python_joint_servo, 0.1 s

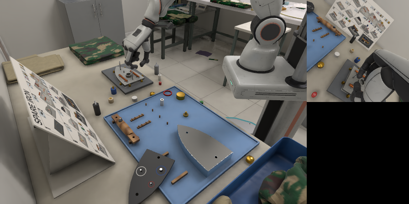R joints 9 19 114 46 39 -105, 625 31 83, 1 0 -100, 75 66 0, 2, tips 24 49 155, 25 84 156, 9 60 102, -14 56 90, -31 56 81. Torso joints 466. Base. Camera 475 902 551, 7 -79 -61, -100 -8 -2
arm.servo_j([0.151, 0.339, 1.987, 0.805, 0.681, -1.827])
arm.gripper.move(0.002)
arm.move_thumb(0.024, 0.049, 0.155)
arm.move_index(0.025, 0.084, 0.156)
arm.move_middle(0.009, 0.060, 0.102)
arm.move_ring(-0.014, 0.056, 0.090)
arm.move_little(-0.031, 0.056, 0.081)
torso.move(0.466)
base.move(0.000, 0.000, 0.000)

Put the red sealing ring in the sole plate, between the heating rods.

arm.servo_j([0.105, 0.242, 2.099, 0.815, 0.675, -1.827])
arm.move_middle(0.009, 0.061, 0.104)
arm.move_ring(-0.014, 0.056, 0.093)
arm.move_little(-0.031, 0.056, 0.083)
